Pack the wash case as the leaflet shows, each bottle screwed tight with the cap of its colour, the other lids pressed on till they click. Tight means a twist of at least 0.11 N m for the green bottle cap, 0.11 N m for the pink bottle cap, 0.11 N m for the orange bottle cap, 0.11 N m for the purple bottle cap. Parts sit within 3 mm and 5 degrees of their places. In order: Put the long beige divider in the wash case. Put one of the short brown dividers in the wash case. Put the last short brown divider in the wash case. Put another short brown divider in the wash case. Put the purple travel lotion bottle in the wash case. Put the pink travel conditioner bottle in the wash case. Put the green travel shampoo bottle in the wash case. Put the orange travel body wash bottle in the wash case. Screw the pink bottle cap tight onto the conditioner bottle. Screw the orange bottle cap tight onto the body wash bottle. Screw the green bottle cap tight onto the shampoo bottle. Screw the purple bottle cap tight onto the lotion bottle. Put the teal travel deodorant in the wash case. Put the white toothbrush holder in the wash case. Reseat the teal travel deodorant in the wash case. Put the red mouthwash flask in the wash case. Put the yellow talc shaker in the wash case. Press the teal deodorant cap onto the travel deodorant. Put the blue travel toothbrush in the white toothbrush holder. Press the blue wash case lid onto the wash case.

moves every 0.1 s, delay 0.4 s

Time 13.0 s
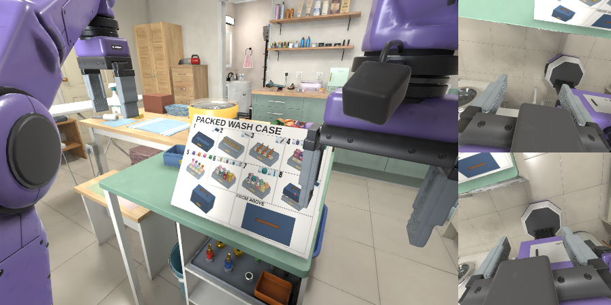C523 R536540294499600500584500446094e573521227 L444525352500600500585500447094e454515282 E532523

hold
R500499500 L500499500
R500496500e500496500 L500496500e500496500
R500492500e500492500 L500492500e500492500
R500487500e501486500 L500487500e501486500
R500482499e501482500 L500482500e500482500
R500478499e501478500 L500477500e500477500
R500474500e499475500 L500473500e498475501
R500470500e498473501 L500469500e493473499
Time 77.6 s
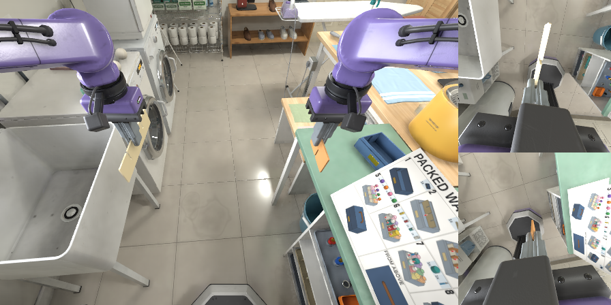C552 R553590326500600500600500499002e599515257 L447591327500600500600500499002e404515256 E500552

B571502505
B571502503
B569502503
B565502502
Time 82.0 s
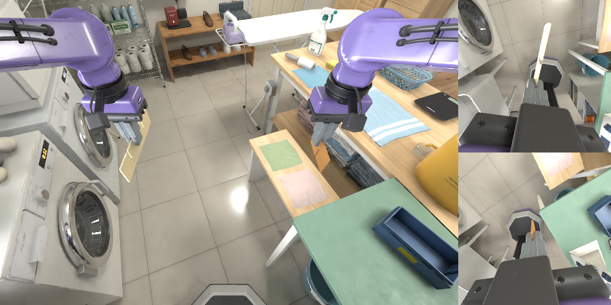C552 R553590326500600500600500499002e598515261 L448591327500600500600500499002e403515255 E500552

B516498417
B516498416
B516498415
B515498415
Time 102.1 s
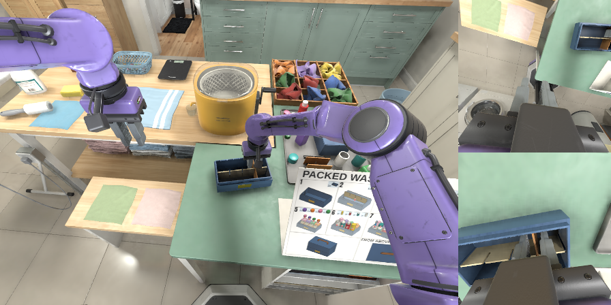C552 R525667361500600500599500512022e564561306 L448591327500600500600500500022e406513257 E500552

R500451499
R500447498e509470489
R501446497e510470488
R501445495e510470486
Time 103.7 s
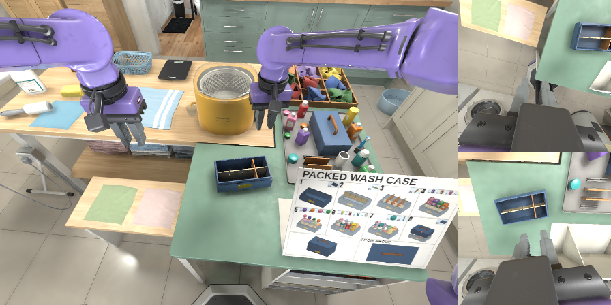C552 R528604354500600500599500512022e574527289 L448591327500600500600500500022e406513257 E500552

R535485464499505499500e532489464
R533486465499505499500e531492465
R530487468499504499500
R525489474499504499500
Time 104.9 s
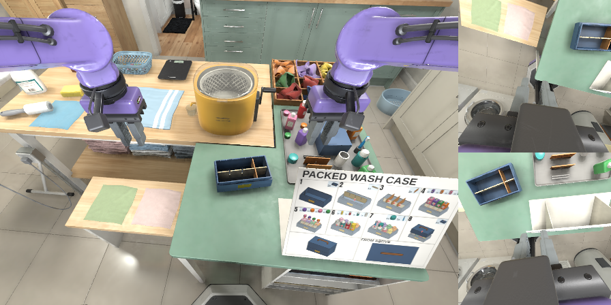C552 R553590327501600500600499500022e598515260 L448591327500600500600500500022e406513257 E500552

B500500495
B500500489
B500500483
B500500477
R501500499 B500500472
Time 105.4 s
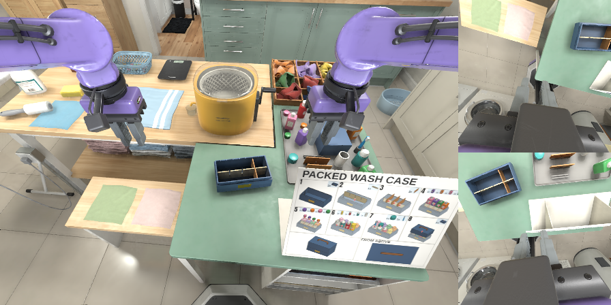C552 R553590327501600500600499500022e598515260 L448591327500600500600500500022e406513257 E500552

L501500500 B500500466
B500500461
B500500456
R501500500 B500500452
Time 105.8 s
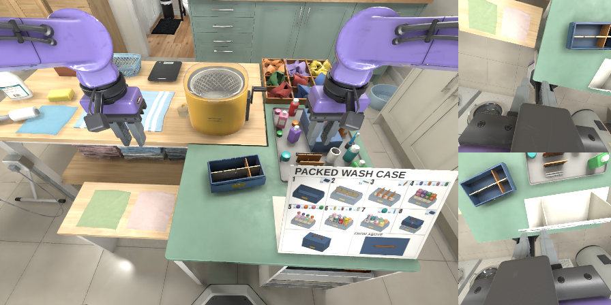C552 R553590327501600500600499500022e598515261 L448591327500600500600500500022e406513256 E500552

L501499500 B500500447
R501500499500501500500 B500500442
B500500437
L501500500 B500500434
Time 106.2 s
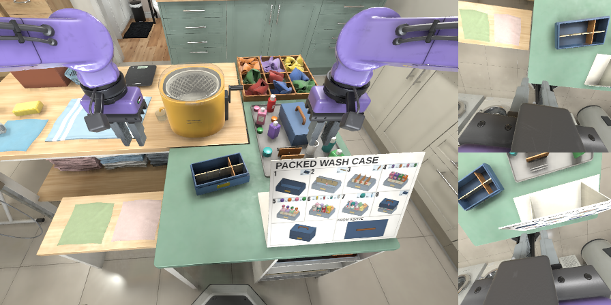C552 R553590327501600500600499500022e598515261 L448591327500600500600500500022e406513256 E500552

R501499500 B500500430
B500500427
B500500423
B500500421
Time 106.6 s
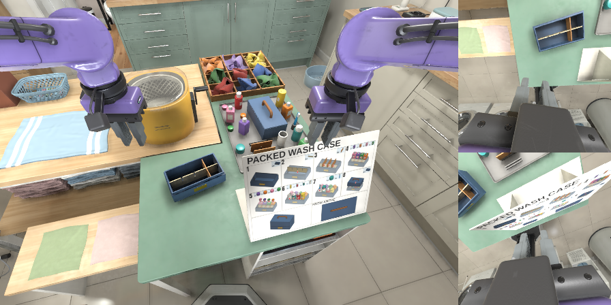C552 R553590327501600500600499499022e597515262 L448591327500600500600500500022e406513255 E500552

B500500418
R500500499 B500500417
B500500415
B500500413
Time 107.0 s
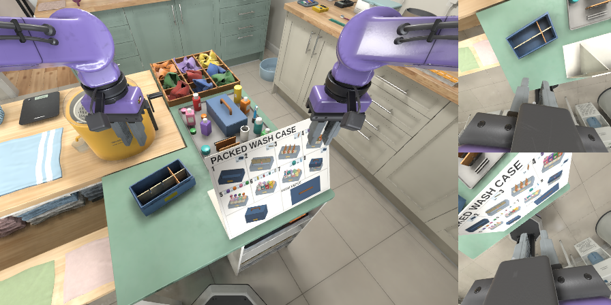C552 R553590327501600500600499499022e597515262 L448591327500600500600500500022e406513254 E500552

B500500412
B500500412
B500500412
B500500411
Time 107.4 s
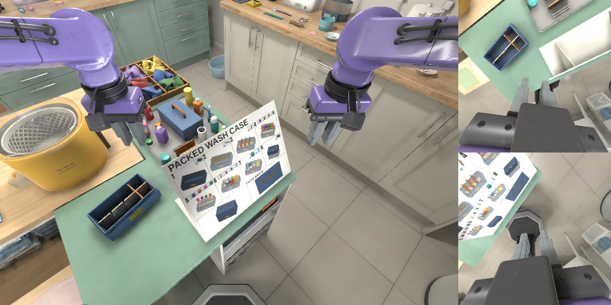C552 R553590327501600500600499499022e597515262 L448591327500600500600500500022e405513254 E500552

B500500412
B500500413
B500500414
B500500416
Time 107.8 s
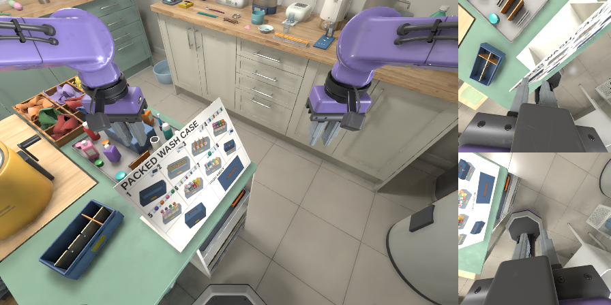C552 R553590327501600500600499499022e597515262 L448591327500600500600500500022e405513254 E500552

B500500418
B500500421
B500500424
B500500427
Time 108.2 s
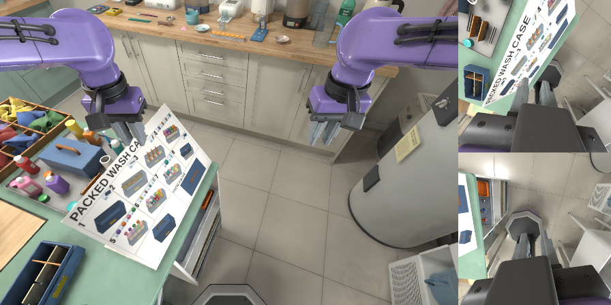C552 R553590327501600500600499499022e597515262 L448591327500600500600500500022e405513254 E500552

B500500430
B500500434
B500500438
B500500442
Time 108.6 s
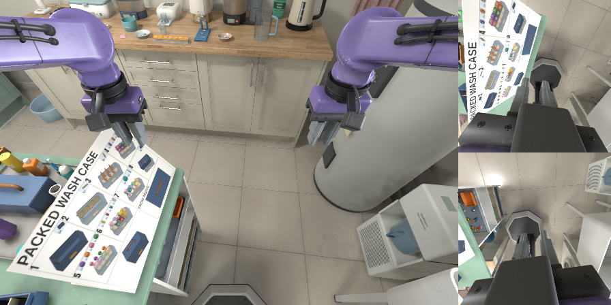C552 R553590327501600500600499499022e597515262 L448591327500600500600500500022e406513255 E500552

B500500447
B500500452
R499500500 B500500456
B500500461
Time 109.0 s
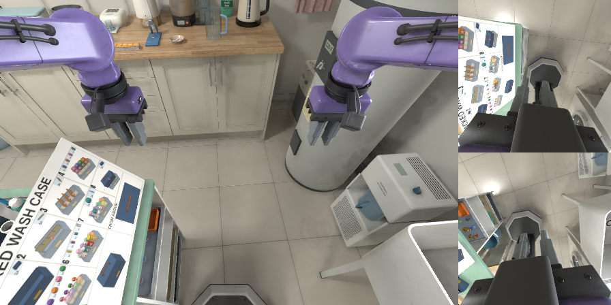C552 R553590327501600500600499499022e597515261 L448591327500600500600500500022e406513255 E500552

L499500500 B500500467
B500500473
B500500478
L499500499 B500500484
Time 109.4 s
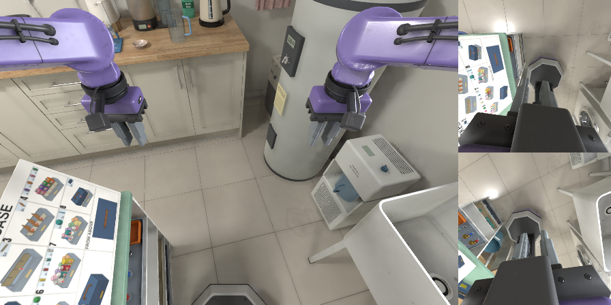C552 R553590327501600500600499499022e598515261 L448591327500600500600500500022e406513256 E500552

R499500500500499500500 L499500499 B500500489
hold
hold
B502500501
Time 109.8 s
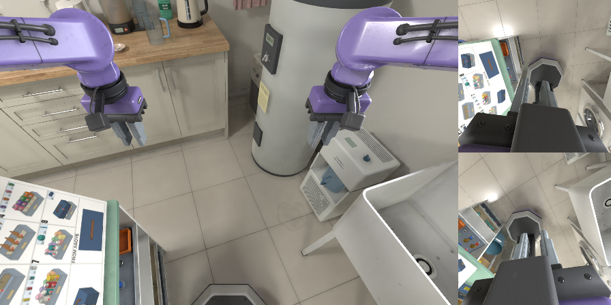C552 R553590327501600500600499499022e598515260 L448591327500600500600500500022e406513257 E500552

B504500502
R500500501 B506500502
L500500501 B508500502
B509500503
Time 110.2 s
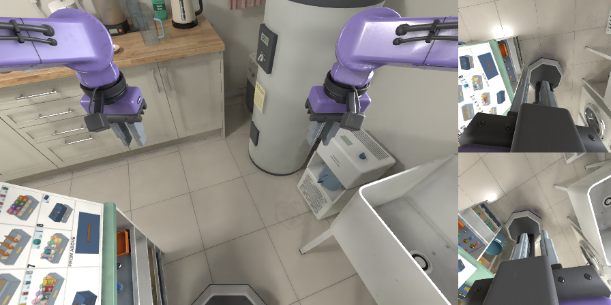C552 R553590327501600500600499500022e598515260 L448591327500600500600500500022e406513257 E500552

B510500503
B510500503
B510500503
B510500503
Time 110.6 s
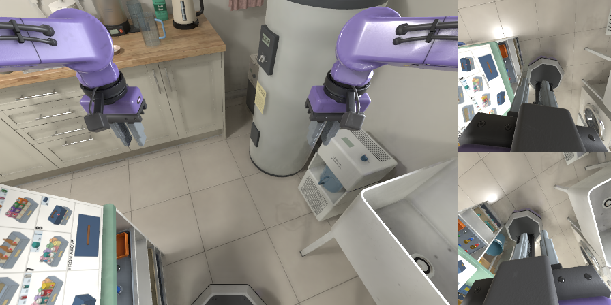C552 R553590327501600500600499500022e598515259 L448591327500600500600500500022e406513257 E500552

B510500502
B509500502
B507500502
B505500502
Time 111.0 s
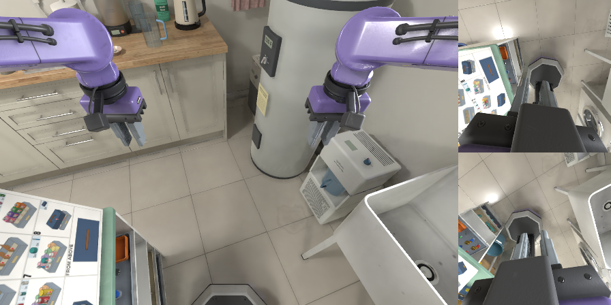C552 R553590327501600500600499500022e598515259 L448591327500600500600500500022e406513257 E500552

B504500501
hold
hold
hold
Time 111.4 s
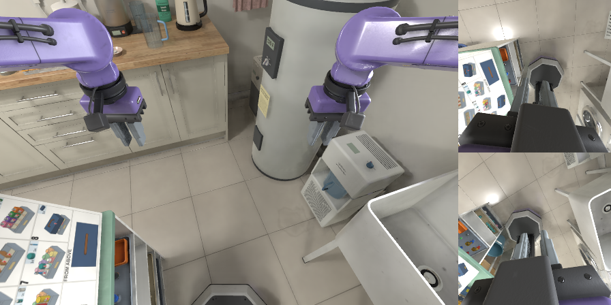C552 R553590327501600500600499500022e598515259 L448591327500600500600500500022e406513257 E500552

hold
hold
hold
hold
hold
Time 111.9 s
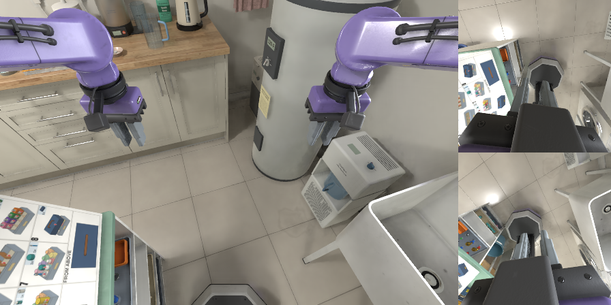C552 R553590327501600500600499500022e598515260 L448591327500600500600500500022e406513257 E500552

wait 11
B500500499
B500500495
B500500493
hold
hold
hold
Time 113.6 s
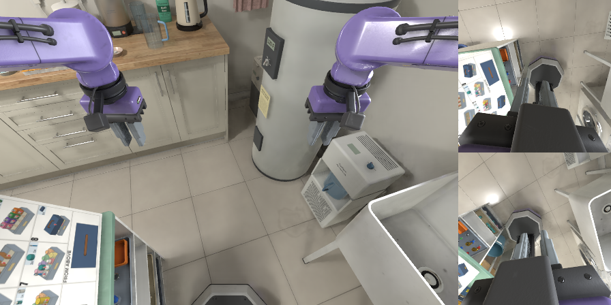C552 R553590327501600500600499500022e598515260 L448591327500600500600500500022e406513257 E500552

hold
hold
hold
hold
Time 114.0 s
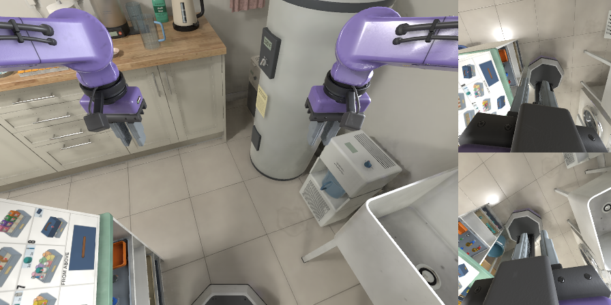C552 R553590327501600500600499500022e598515260 L447591327500600500600500500022e406513257 E500552

hold
hold
hold
hold
hold
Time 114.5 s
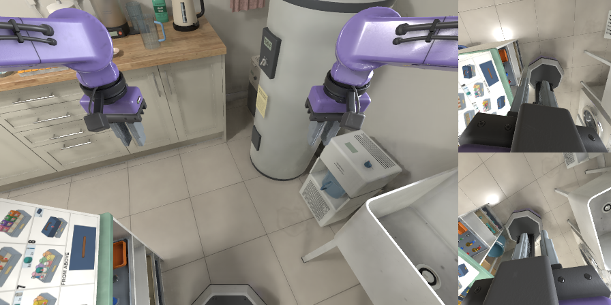C552 R553590327501600500600499500022e598515260 L448591327500600500600500500022e406513257 E500552

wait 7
E503501
E520508
E550519
E585532
E613542
E626547
E621545
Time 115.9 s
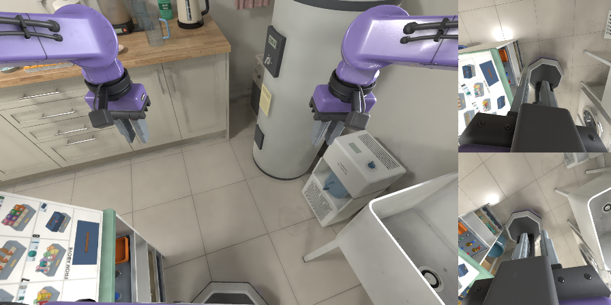C553 R557590325501600500600499496022e599515256 L451590329500600500600500496022e408513261 E502553

E599537
E563523
hold
hold
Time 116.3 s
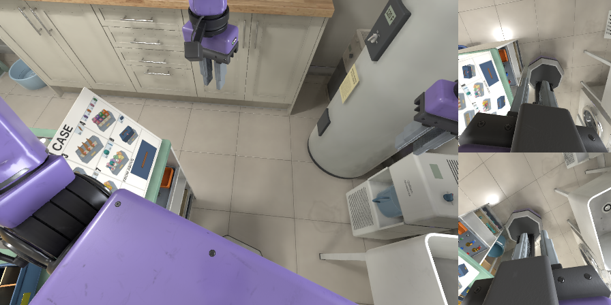C562 R593586293501600499588499452022e601511213 L501587344500600500588500452022e431509302 E529563

hold
hold
hold
hold
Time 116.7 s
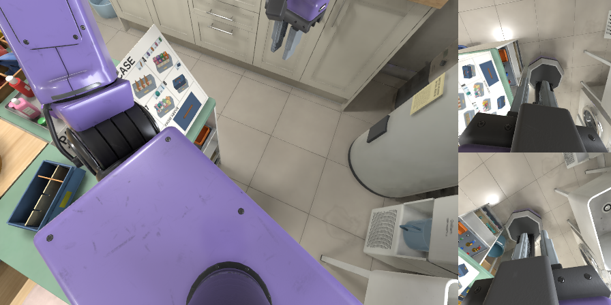C568 R607585268501600499571499430022e592510188 L531585342500600500571500430022e453508321 E545569

E499500
E484495
E456484
E421471
E391459
E375453
E377454
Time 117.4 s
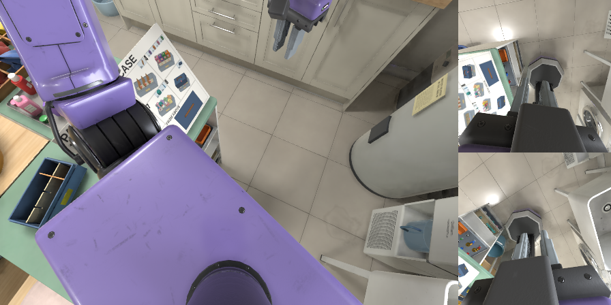C568 R606585268501600499571499430022e592510189 L531585342500600500572500430022e453508320 E544568

E396461
E430474
hold
hold
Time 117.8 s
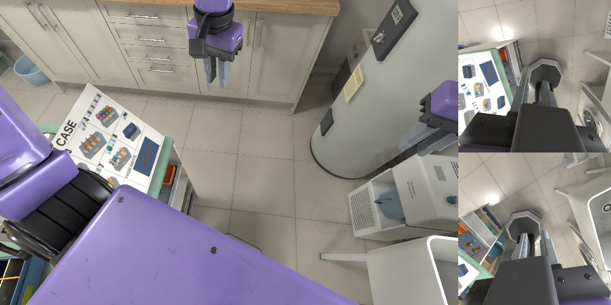C560 R585587303501600500593499463022e603512224 L487588342500600500593500463022e424510293 E522560

hold
hold
hold
hold
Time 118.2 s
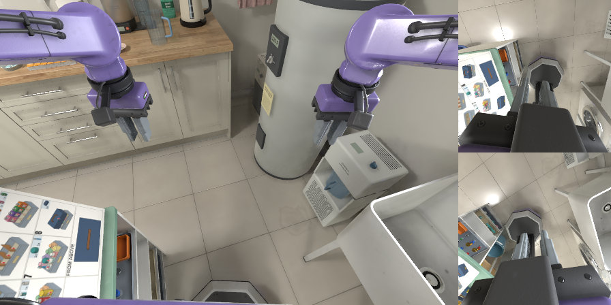C552 R554590326501600500600499498022e599515258 L449591328500600500600500498022e407513259 E501552

hold
B494500500
B482500500
B473500500
B474500500
B485500500
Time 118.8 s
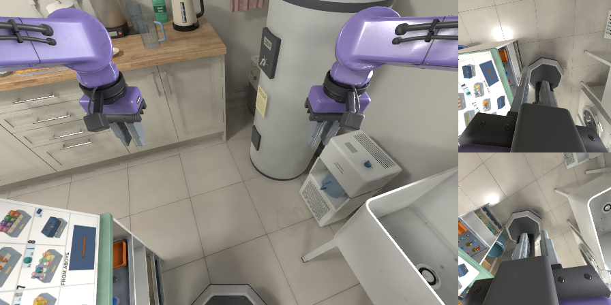C552 R553590327501600500600499500022e598515260 L447591327500600500600500500022e406513257 E500552

B495500492
B501500478
R501504508 L501504509 B501500460
B501500446
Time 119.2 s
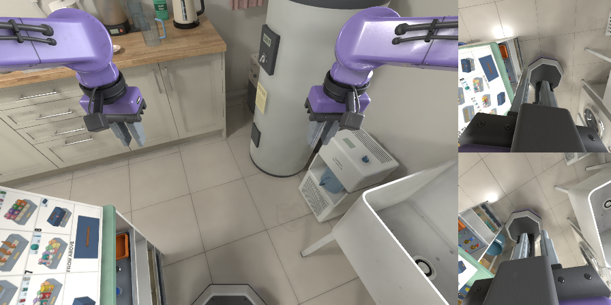C552 R553590327501600500600499500022e598515260 L447591327500600500600500500022e406513258 E500552

R504498494 L504497495 B500500436
B500500431
B499500431
B500500435
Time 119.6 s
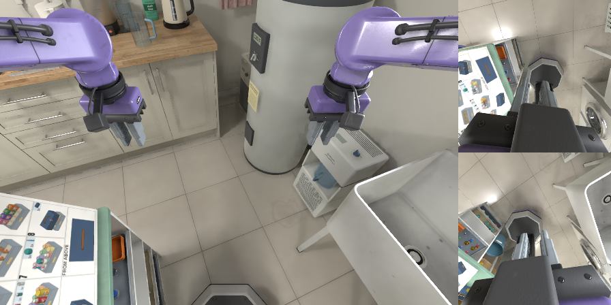C552 R553590326501600499600499500022e599515258 L448591326500600500600500500022e407513255 E500552

B500500445
B500500458
B500500474
R498499499 L499499498 B502500491
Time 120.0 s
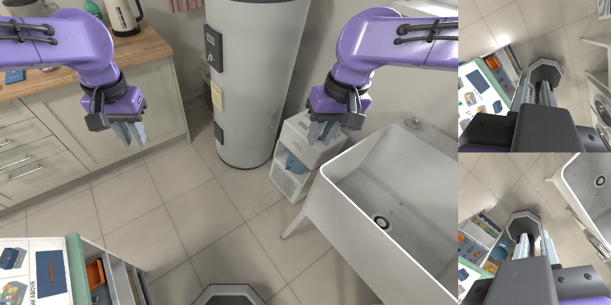C552 R553590327501600500600499500022e598515260 L448591327500600500600500500022e406513258 E500552

L497500499 B507500507
B517500521
B529501533
R498502505 B540502545
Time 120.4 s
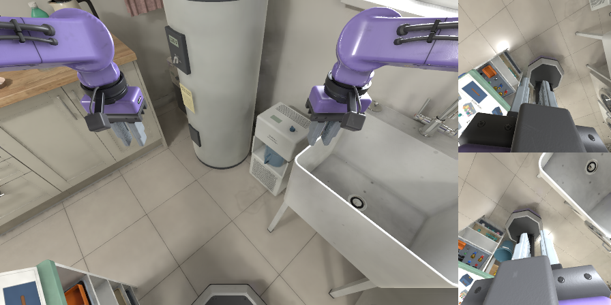C552 R553590327501600500600499500022e598515259 L448591327500600500600500500022e406513257 E500552

L499502504 B548502554
B556503561
B562504568
B566505573
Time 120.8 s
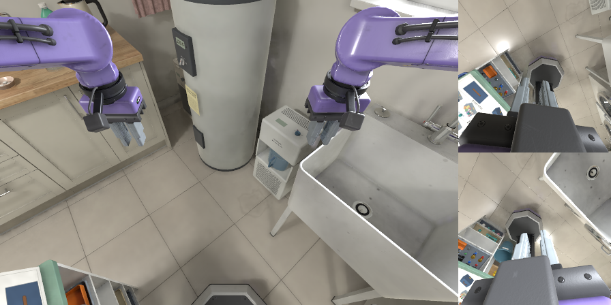C551 R553590327501600501600499500022e598515261 L447590327500600501600500500022e406513259 E500552

L497501501 B568505574
R498500501 B568505574
B566505572
R499499499 B562504568
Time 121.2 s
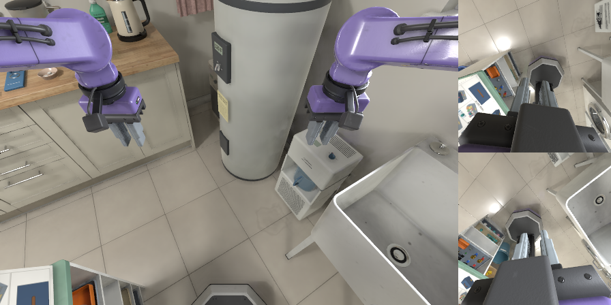C552 R552590327501600500600499500022e597515260 L447591327500600500600500500022e406513257 E500552

B557504561
L500499498 B550503554
B541502545
B531502533
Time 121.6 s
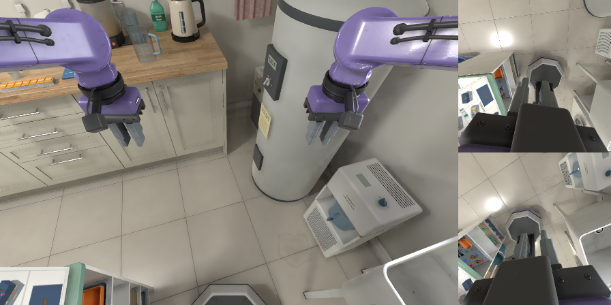C552 R552590327501600500600499500022e597515259 L447591326500600500600500500022e406513256 E500552

B520501522
R502498495 L501498496 B509501508
L502498496 B507501501
B514501501
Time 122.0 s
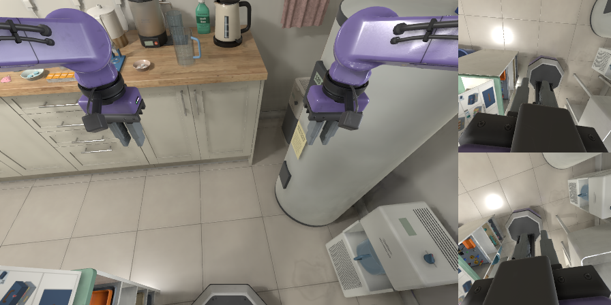C552 R552590327501600499600499500022e598515259 L447591326500600500600500500022e406513256 E500552

B526501501
B538501499
B549500496
B556500495
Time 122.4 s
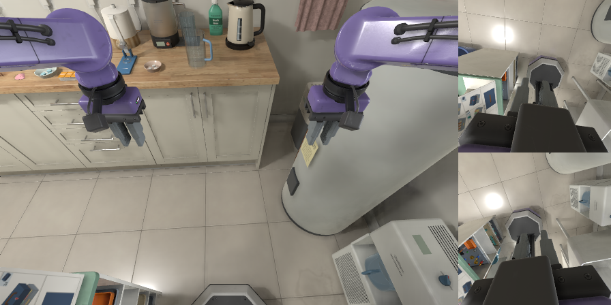C552 R553590327501600500600499500022e598515260 L447591327500600500600500500022e406513257 E500552

B562500496
B566500497
B567500497
B566500497
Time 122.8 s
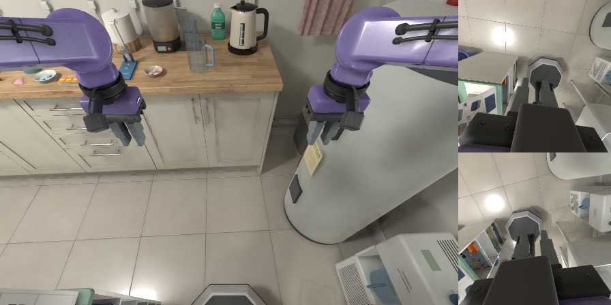C552 R553590327501600500600499500022e599515260 L447591327500600501600500500022e407513257 E500552

B564499497
B559499496
B551499498
B542499500
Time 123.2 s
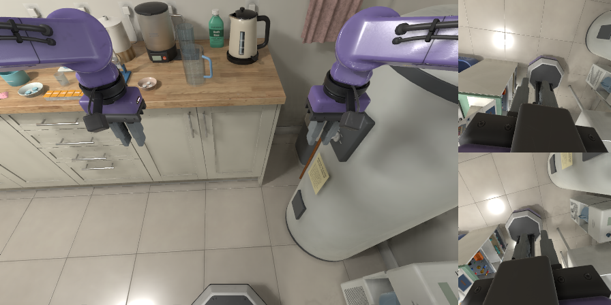C552 R553590327501600500600499500022e598515260 L447591327500600500600500500022e406513257 E500552

B532499500
B520499501
B509499502
B503499505
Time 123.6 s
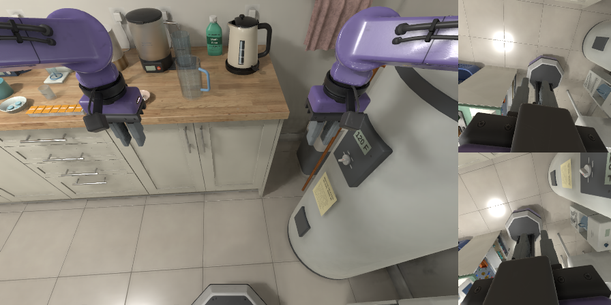C552 R553590327501600500600499500022e598515258 L447591326500600500600500500022e406513256 E500552

B504500510
B508500517
B513500524
B516500529
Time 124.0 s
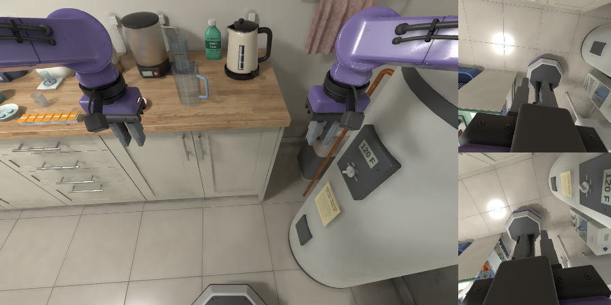C552 R553590327501600499600499500022e598515258 L447591326500600500600500500022e407513256 E500552

R499501503 B520500535
R499500500 L499500500 B523500541
B526501548
B529501553
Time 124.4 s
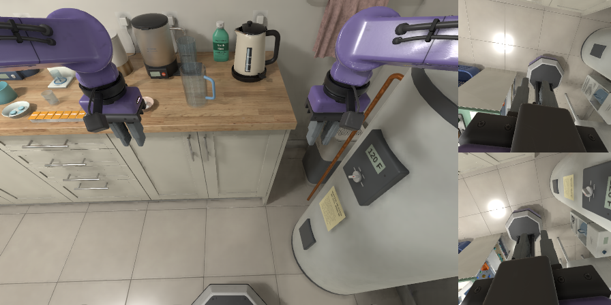C552 R553590327501600500600499500022e598515261 L447590327500600501600500500022e406513258 E500552

R498500502 B532501557
B535502562
B538502568
B540502571
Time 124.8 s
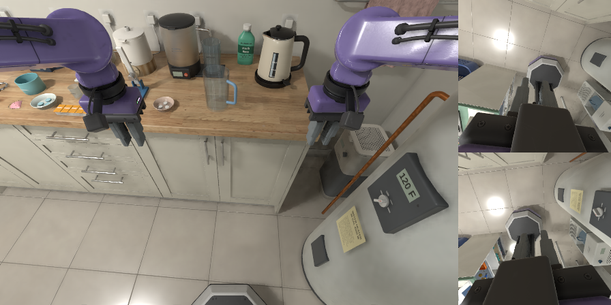C552 R552590327501600500600499500022e598515260 L447591327500600500600500500022e406513257 E500552

L498500499 B542503574
B544503579
B545503580
B546504583
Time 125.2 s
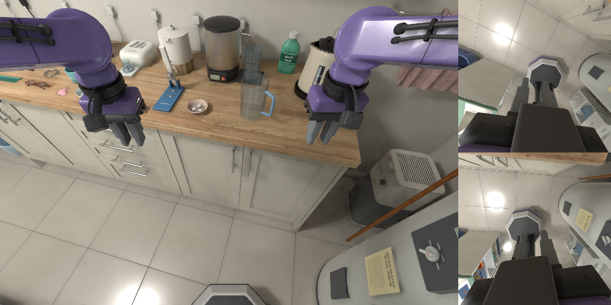C552 R552590327501600500600499500022e597515260 L447591327500600500600500500022e406513257 E500552

R499500500 B548504586
B549504586
B549504586
B550504587
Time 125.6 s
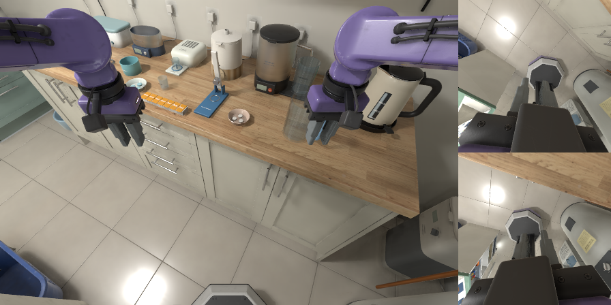C552 R552590327501600500600499500022e598515260 L447591326500600500600500500022e406513257 E500552

B550504586
B549504586
B548504586
B548504583
